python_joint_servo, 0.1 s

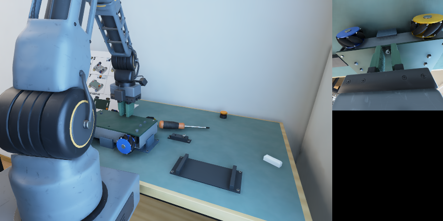R joints -8 22 116 1 41 14, 460 59 83, 2 1 -100, -11 -99 -1, 18. Torso joints 516. Base. Camera -190 -256 362, 91 23 -35, 26 -97 3
arm.servo_j([-0.144, 0.379, 2.030, 0.009, 0.717, 0.247])
arm.gripper.move(0.018)
torso.move(0.516)
base.move(0.000, 0.000, 0.000)

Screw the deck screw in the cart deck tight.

arm.servo_j([-0.144, 0.379, 2.030, 0.009, 0.718, -0.267])
